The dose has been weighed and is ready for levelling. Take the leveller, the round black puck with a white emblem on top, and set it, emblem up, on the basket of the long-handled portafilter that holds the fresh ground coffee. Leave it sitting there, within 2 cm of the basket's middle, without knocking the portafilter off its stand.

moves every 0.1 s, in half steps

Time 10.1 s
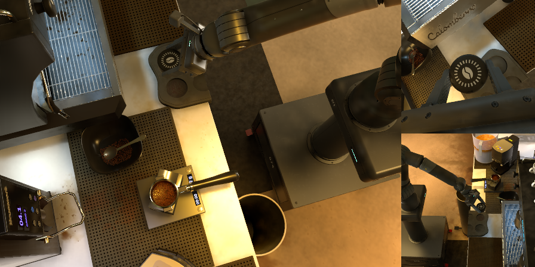C573 R483716361435576506509500600064e611629366

R509478391500470500500
R510484389500470500500
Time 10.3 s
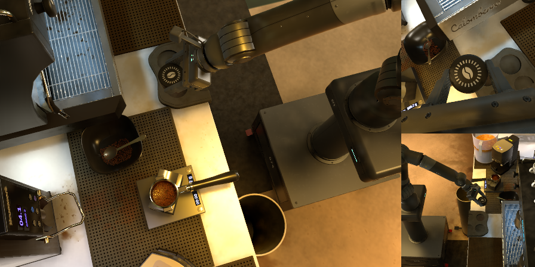C573 R484714352435576501501500600064e612628365

R512488390497472501500
R511492391497474501500
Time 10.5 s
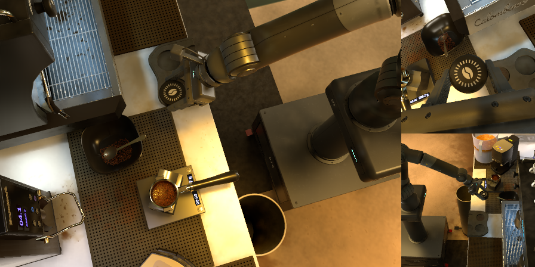C573 R485712337435576492488500599064e613628364

R510494393499476502500
R510498402499480502500
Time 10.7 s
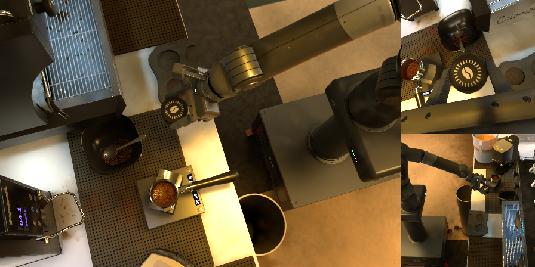C573 R487711326436575486479500598064e612628363

R509500416499484502500
R507502432499490502500
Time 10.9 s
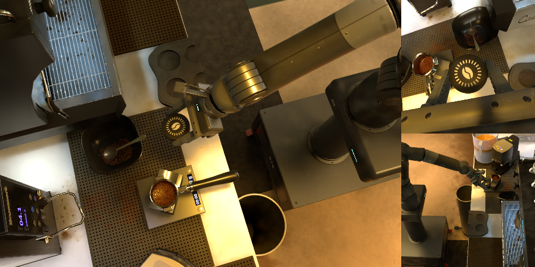C573 R488711316436575482473500596064e611628362

R506502447
R503500467
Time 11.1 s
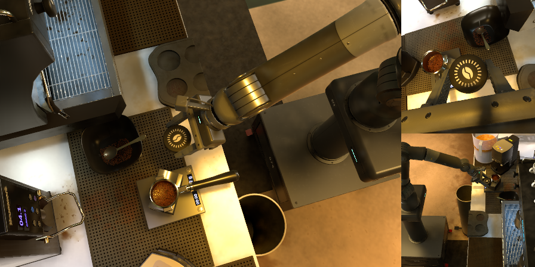C573 R489711310436574481472500596064e610629360

R500500487
hold
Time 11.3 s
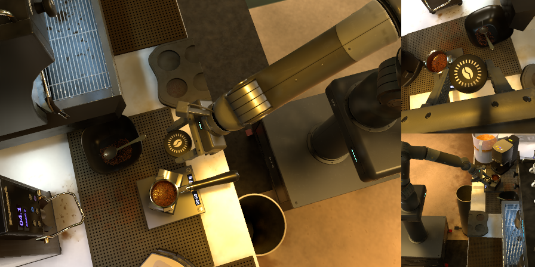C573 R489711308436574481472500596064e610629360

hold
hold
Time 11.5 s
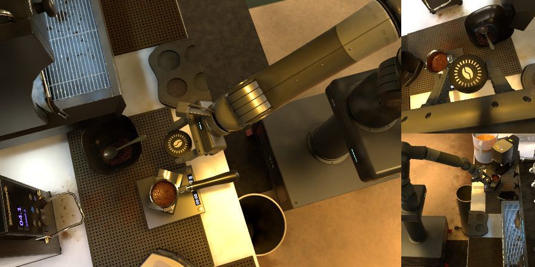C573 R489711308436574481472500596064e610629360

R491502488
R487502470
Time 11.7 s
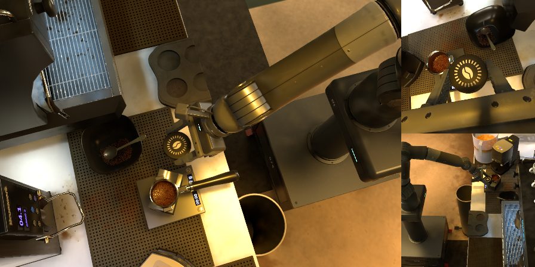C573 R488711306436574481472500596064e609629359

R483504452
R480504444
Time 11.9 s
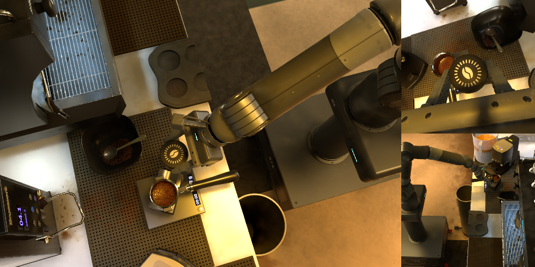C573 R486711300436575481472500596064e606630358

R476502436
R476504436e465516460
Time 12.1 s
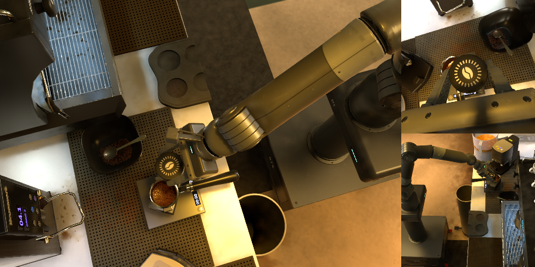C573 R484711293436575481472500596064e602631355

R479508439
R482514449
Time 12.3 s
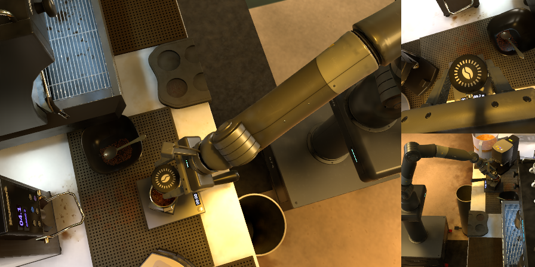C573 R482712287436575481472500596064e599633352

R487520466
R492526476
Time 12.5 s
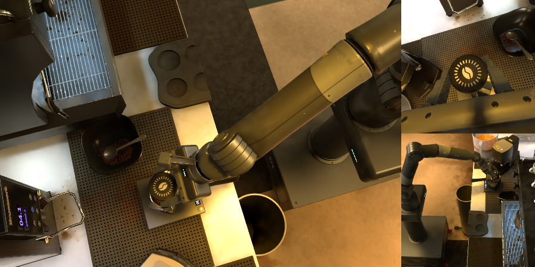C573 R481715283436575481472500596064e596634349

R493526489
R496522499
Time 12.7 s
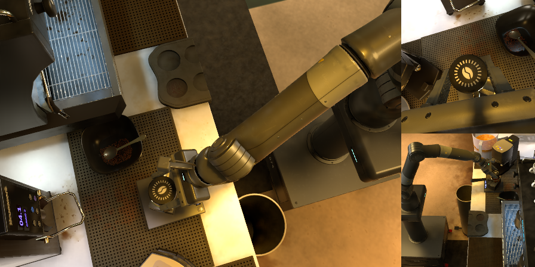C573 R480717282436574481472500596064e594635348

R499514502
hold
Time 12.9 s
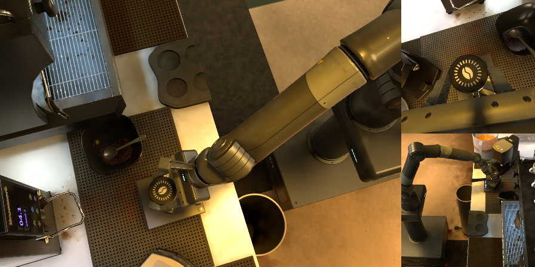C573 R480718282436574481472500596064e594636348

R497502501500502500500
hold
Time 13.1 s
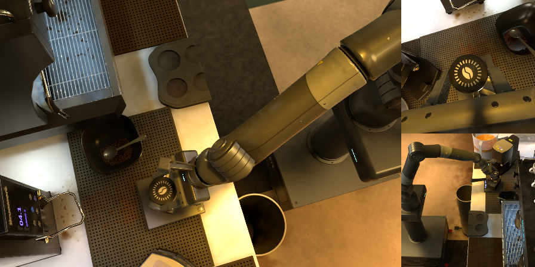C573 R480718282436574481472500596064e594636347

hold
hold
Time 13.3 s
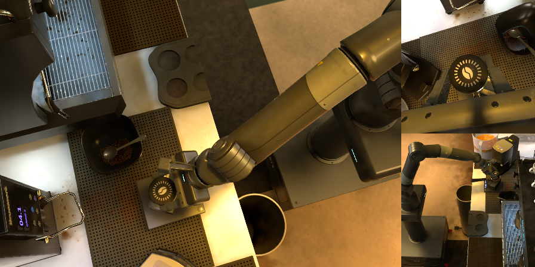C573 R480718282436574482472500596064e594636347

R499506504
R499510504
